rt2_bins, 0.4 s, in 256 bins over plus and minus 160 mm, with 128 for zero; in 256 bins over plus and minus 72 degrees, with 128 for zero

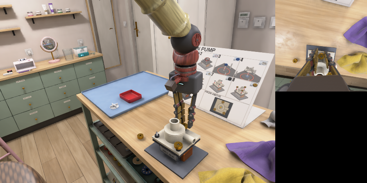R 632 -67 101, 1 0 -100, 17 -99 0, 23. Camera 209 -385 466, 54 73 -42, 77 -63 -11

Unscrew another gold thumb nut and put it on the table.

0 128 126 128 128 128 102 182
